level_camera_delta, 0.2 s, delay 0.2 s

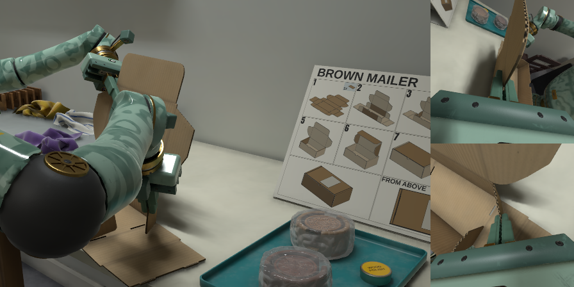R -113 352 820, -1 85 53, 98 10 -15, 2. L -206 219 1088, 38 48 -79, -76 -33 -57, 3. Base. Camera 1196, 0 28 96, 100 0 0

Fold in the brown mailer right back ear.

R481500505499533494498 L501501500497499502497 B500500500
